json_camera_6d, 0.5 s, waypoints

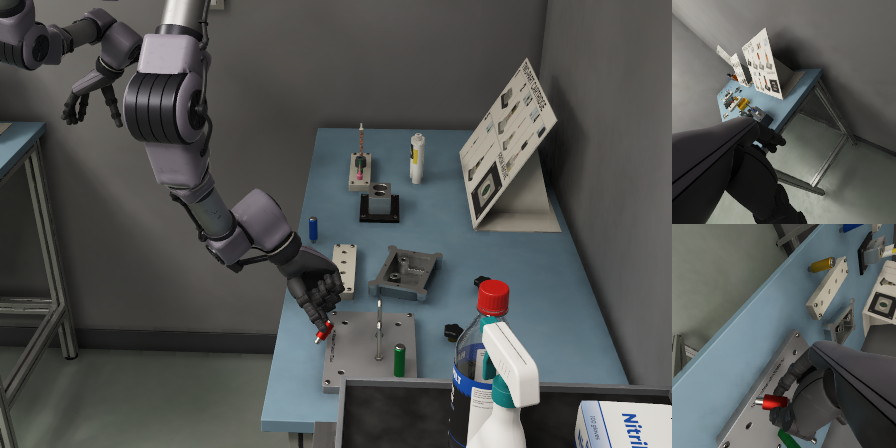R -17 172 1427, 41 88 -25, 41 6 91, 5, tips 15 31 124, 21 56 126, 5 45 62, -12 43 55, -28 40 51. L -574 -250 2018, 0 92 39, 94 14 -33, 96, tips 15 12 123, 26 -105 124, 5 -106 125, -16 -106 122, -40 -102 103. Base. Camera 898, 0 -88 -48
{"right": {"position": [-0.017, 0.172, 1.427], "rotation": [-0.811, 0.478, 0.337, 0.414, 0.064, 0.908], "gripper": 0.005, "thumb": [0.015, 0.031, 0.124], "index": [0.021, 0.056, 0.126], "middle": [0.005, 0.045, 0.062], "ring": [-0.012, 0.043, 0.055], "little": [-0.028, 0.040, 0.051]}, "left": {"position": [-0.574, -0.250, 2.018], "rotation": [0.353, -0.364, 0.862, 0.936, 0.136, -0.325], "gripper": 0.096, "thumb": [0.015, 0.012, 0.123], "index": [0.026, -0.105, 0.124], "middle": [0.005, -0.106, 0.125], "ring": [-0.016, -0.106, 0.122], "little": [-0.040, -0.102, 0.103]}, "base": [0.000, 0.000, 0.000]}

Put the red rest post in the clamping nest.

{"right": {"position": [-0.007, 0.177, 1.407], "rotation": [-0.587, 0.524, 0.617, 0.702, -0.050, 0.710], "gripper": 0.000, "thumb": [0.020, 0.052, 0.116], "index": [0.019, 0.035, 0.116], "middle": [0.005, 0.045, 0.062], "ring": [-0.012, 0.042, 0.056], "little": [-0.027, 0.040, 0.051]}, "left": {"position": [-0.574, -0.250, 2.017], "rotation": [0.355, -0.370, 0.859, 0.935, 0.141, -0.325], "gripper": 0.096, "thumb": [0.015, 0.012, 0.123], "index": [0.026, -0.105, 0.124], "middle": [0.005, -0.106, 0.125], "ring": [-0.016, -0.106, 0.122], "little": [-0.040, -0.102, 0.103]}, "base": [0.000, 0.000, -0.001]}
